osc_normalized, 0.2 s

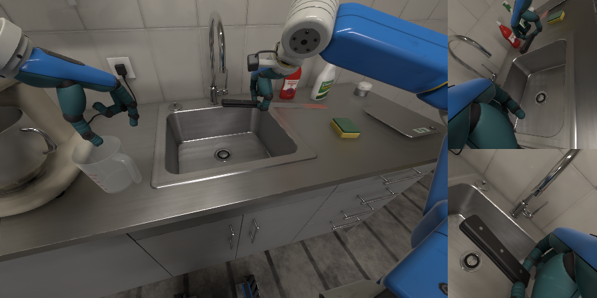R 523 -192 1076, 0 0 -100, 100 -1 0, 8, tips 17 30 107, 18 62 109, 6 45 63. L 419 130 1121, 0 0 -100, -69 72 0, 35, tips 15 -12 124, 15 -81 125, 7 -44 74. Base. Camera 137 -17 1299, 72 -15 -68, -20 -98 0

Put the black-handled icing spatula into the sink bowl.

[0.000, 0.000, 0.000, 0.000, 0.000, 0.000, 1.00, 0.000, 0.000, 0.000, 0.000, 0.000, 0.000, 0.000, 0.000, 0.000, 0.000, 0.000, 0.000, 0.000, 0.000, 0.000, 0.26, 0.000, 0.000, 0.000, 0.000, 0.000, 0.000, 0.000, 0.000, 0.000, 0.026, 0.006, -0.023]
